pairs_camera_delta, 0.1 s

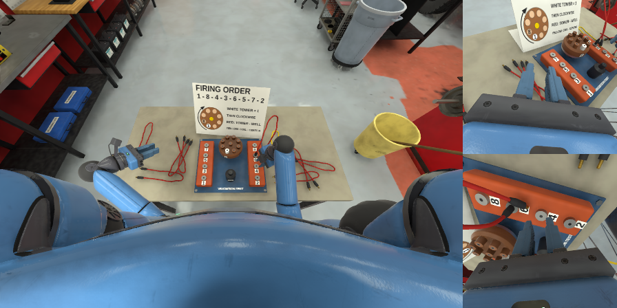R 149 43 784, -21 34 92, 38 89 -25, 23. L -348 -24 695, 61 -38 69, 73 61 -31, 23. Base. Head 0 63. Camera 832, 0 -45 -89

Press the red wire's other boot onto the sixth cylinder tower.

R: position x=+3 y=-11 z=-4 rotation rx=+6.0 ry=-0.7 rz=-12.6 | base forward=+0 left=+0 turn_left=+0.0
